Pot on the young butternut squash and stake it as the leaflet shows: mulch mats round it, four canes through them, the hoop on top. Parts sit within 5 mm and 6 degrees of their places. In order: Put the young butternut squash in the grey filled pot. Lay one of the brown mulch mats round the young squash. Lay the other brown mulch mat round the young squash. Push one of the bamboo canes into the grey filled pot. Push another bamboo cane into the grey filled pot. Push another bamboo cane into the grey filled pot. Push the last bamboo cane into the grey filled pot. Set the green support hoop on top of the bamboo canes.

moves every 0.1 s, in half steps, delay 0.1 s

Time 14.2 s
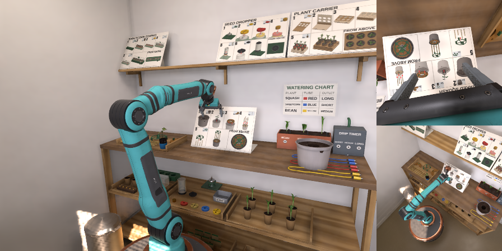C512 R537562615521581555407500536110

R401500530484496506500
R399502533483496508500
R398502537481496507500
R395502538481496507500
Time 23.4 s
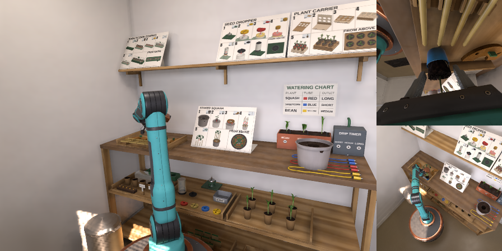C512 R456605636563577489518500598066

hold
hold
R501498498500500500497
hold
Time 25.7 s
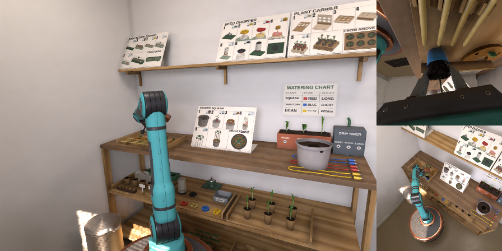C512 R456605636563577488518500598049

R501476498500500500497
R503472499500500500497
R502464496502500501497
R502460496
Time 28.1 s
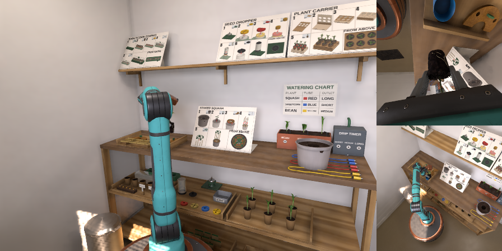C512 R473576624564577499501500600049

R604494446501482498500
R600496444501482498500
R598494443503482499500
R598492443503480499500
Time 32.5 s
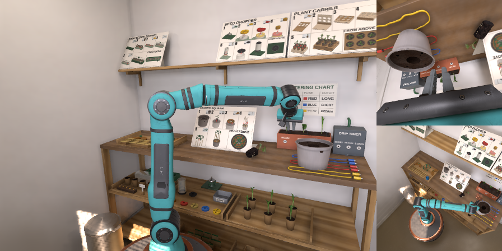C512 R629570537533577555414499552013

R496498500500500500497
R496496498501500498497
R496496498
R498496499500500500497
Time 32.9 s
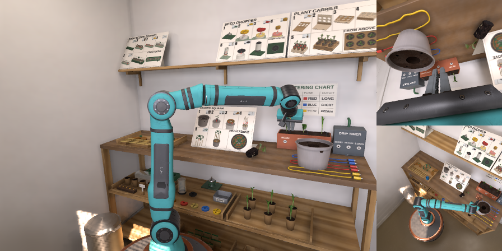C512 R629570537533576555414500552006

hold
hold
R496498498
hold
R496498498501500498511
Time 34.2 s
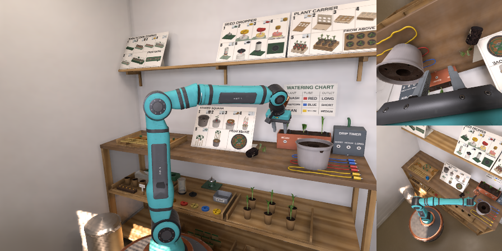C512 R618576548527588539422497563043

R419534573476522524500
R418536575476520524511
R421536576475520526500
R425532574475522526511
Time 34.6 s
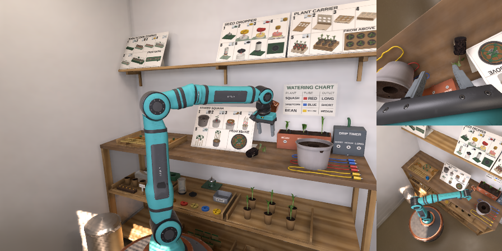C512 R604583561518596522432496573064

R430526567476520524500
R435522561479520521510
R446518550483516519500
R457514542484512515500
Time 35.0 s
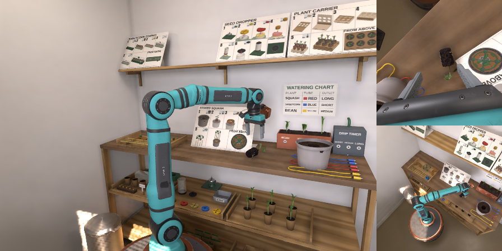C512 R593588573506600506442499581085

R472508527491508511500
R485504513
hold
hold
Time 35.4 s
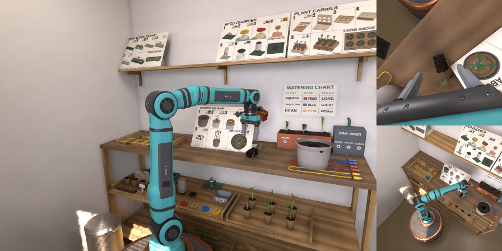C512 R588590578500600500446500584085

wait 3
R496496500
R493496501
hold
R496498500
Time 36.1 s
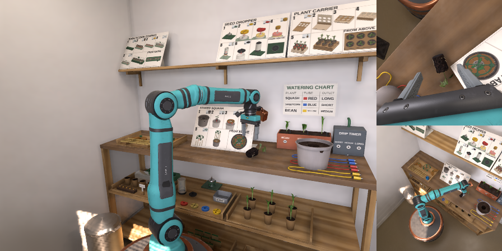C512 R588590578500600500446500584085

hold
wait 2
R500504500497498503500
R504512502494498508495
R507522503489496515500
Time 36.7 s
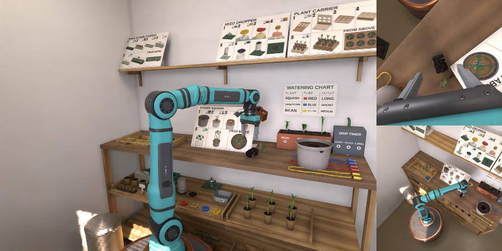C512 R588590578500600500446500584085

R509526504487496518500
R509532504484494521500
R509534504483492523494
R510536507482492525500
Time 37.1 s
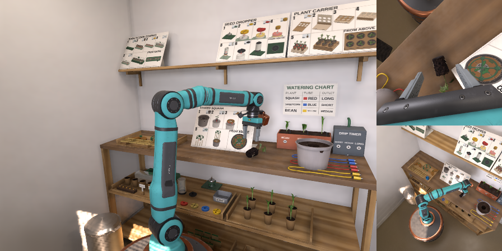C512 R590595579490599493444500583080

R512536508481492527500
R512534508482494525500
R511530505484494521494
R507522503487496518500
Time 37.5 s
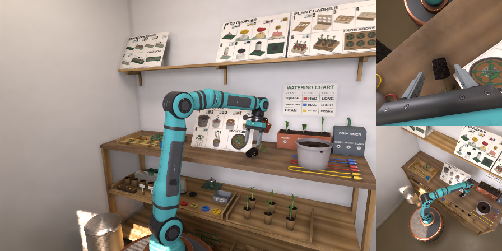C512 R592602580475595481440500580074

R506516501490496513500
R504510500494498508500
R500502500
hold
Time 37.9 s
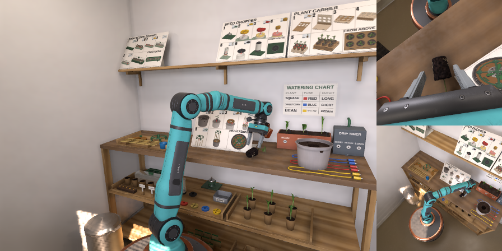C512 R594605581467591474438500578068

hold
R498504499
R498512499
R496520498
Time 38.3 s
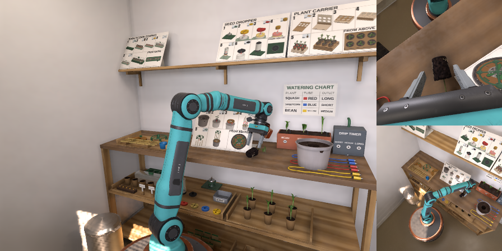C512 R594606581467591474438500578068

R496526500
R494530499
R496534498
R498532499
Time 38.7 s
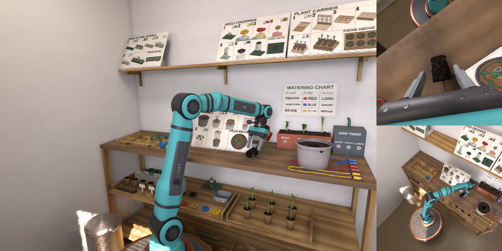C512 R593610581467591474438500578068

R497528501500500500496
R497524503
R497518503
R497510501
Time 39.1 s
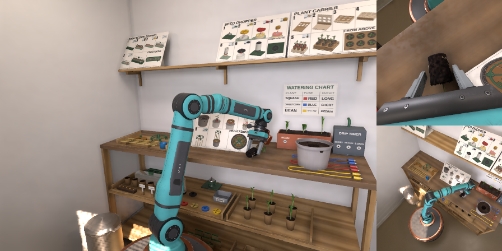C512 R593616581467591474438500578064

hold
hold
hold
R498498499500500500493
hold
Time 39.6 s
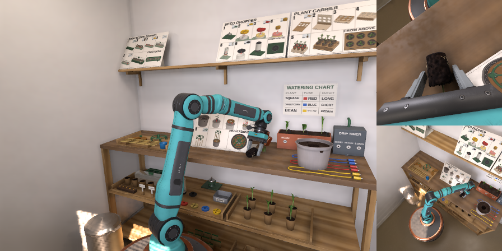C512 R593618581467591474438500578064

hold
R498496499500500500493
hold
R498496499500500500493
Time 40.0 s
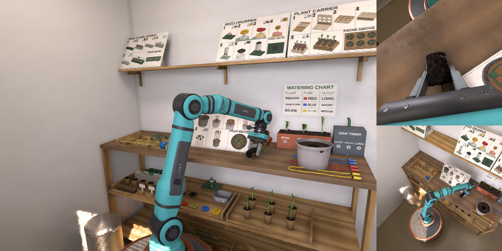C512 R593618581467591474438500578050

hold
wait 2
R496498498501500498493
hold
hold
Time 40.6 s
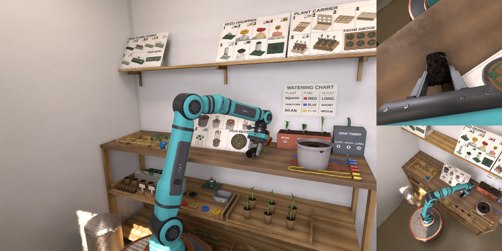C512 R593618581467591474438500578048

R497498501500500500500
hold
hold
R497492497
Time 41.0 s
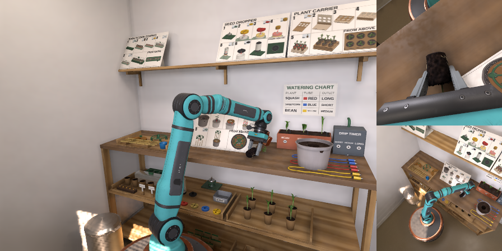C512 R593618581467591474438500578048

R494484493
R494472489
R495464487
R495460487
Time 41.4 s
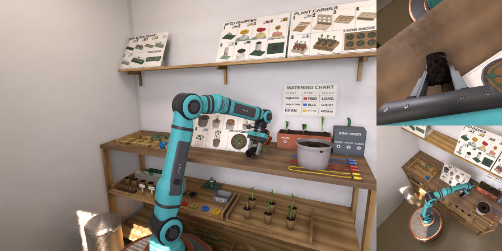C512 R593616580467591474438500578048

R495460487
R494466489
R496472489
hold
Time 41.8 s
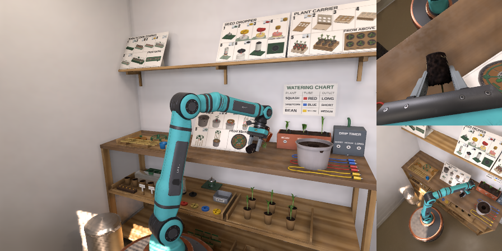C512 R592609578467591474438500578048

R497490497
hold
hold
R500494496504498495500
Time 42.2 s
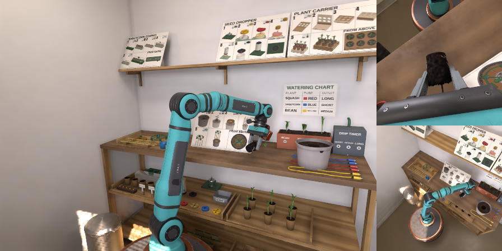C512 R592608578467591474438500578048

R503490493509496491500
R508484486513496486500
R513482486517494481500
R516480483521492479500
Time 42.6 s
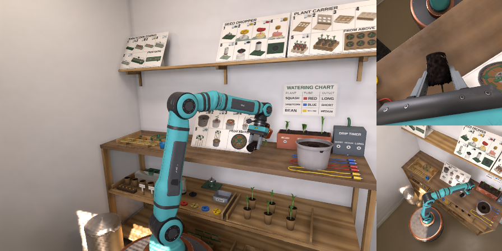C512 R593606576472593478436499577048

R517476481524492476500
R518472480525492474500
R520470480526492472500
R519472482526492472500
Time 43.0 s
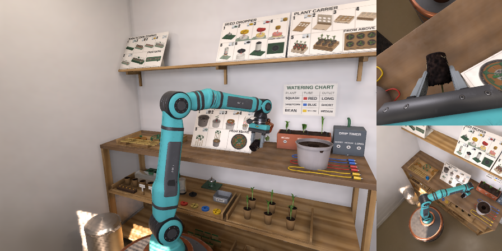C512 R597603573486599491432498574048

R519470482526492472500
R517470481526490472500
R515468481526490472500
R515470481527490475500
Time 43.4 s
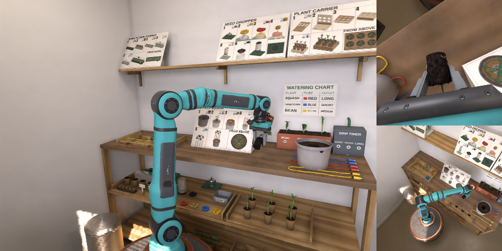C512 R601598570503600506428498569048

R518470480527492475500
R521472479526490477500
R522472479526490477500
R522472479528488477500
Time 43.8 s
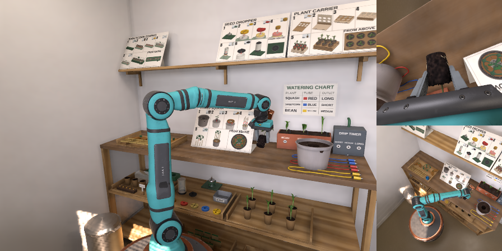C512 R604593567516596522424498565048

R523472478527488479500
R525470478529486480500
R525472478528484482500
R528474477530482483500
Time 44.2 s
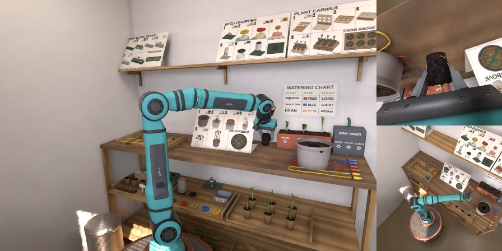C512 R609589563525588540419497558048

R529476476529482485500
R530474476529482485500
R529472476529482485500
R529470476529482485500
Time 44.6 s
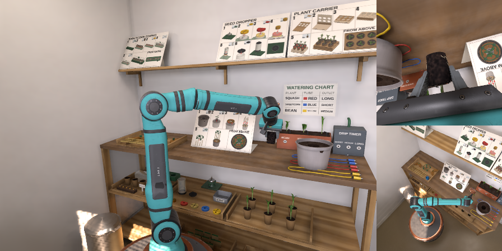C512 R614585559528577557412496548048

R529470474529482485500
R529470474529482485500
R529470474529482485500
R527470475528484486500
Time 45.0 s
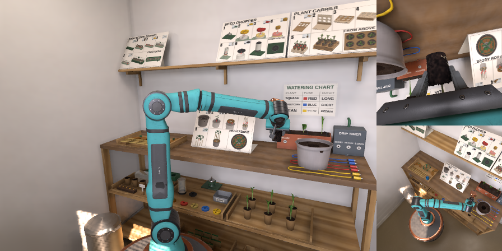C512 R620580555527563573407497537048

R524472476525484487500
R520480480520486489500
R515484487515490491500
R505488494509494495500
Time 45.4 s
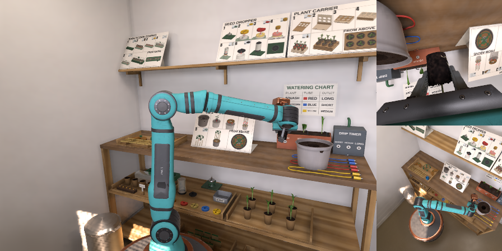C512 R625576551524550583404499528048

R502492496505498498500
hold
R498498499
hold
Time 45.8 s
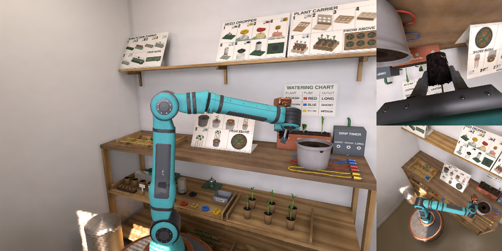C512 R625576550523547585404500527048

hold
hold
R506496496500494500500
R516496494500490500500
R529494489502482501500
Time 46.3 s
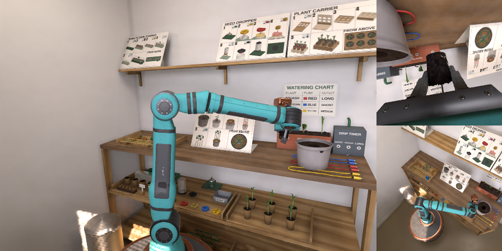C512 R626575550522547586403500525048

R535494485503478499500
R542494484504472500500
R549494485504470500500
R551492484504468500500
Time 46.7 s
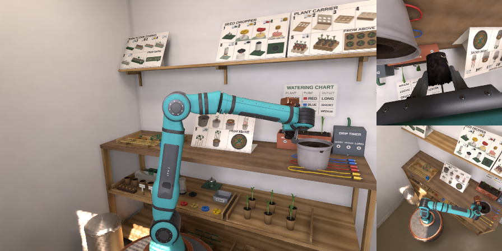C512 R633575548510546588401500512048

R552490482504468500500
R552490482504466500500
R554492483504468500500
R557494482504468500500
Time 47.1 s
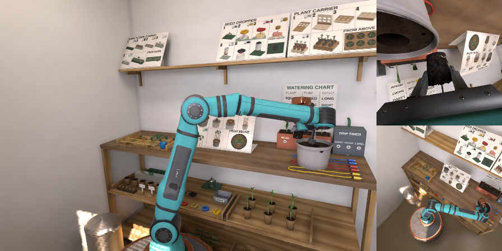C512 R642574545493544590400500492048

R555494481504470500500
R554498478502472501500
R548504480502474501500
R537510482500480500500
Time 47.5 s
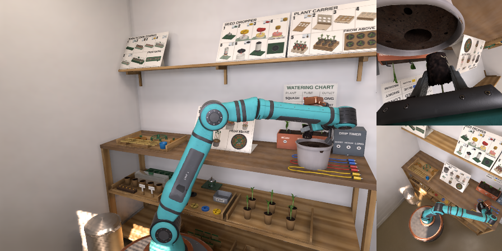C512 R653574542477542587403500474048

R524516487500486500500
R510520492500492500500
R502522496
R496516498
